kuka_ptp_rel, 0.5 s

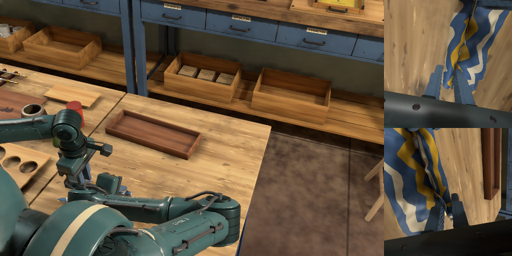R joints 61 23 -102 116 6 -90 11, 440 -38 29, 76 1 -64, 64 0 76, 14. L joints 58 26 -72 101 58 -96 -21, 438 72 37, 9 0 -100, -100 0 -9, 20. Torso joints 387. Base. Camera -148 -415 816, 74 23 -63, 33 -94 4

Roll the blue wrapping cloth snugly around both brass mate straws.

R: GRIP(9.9)
L: PTP_REL {A1 0.01, A2 -0.02, A3 0.01, A4 -0.04, A5 0.05, A6 -0.01, A7 -0.01}
L: GRIP(10.7)
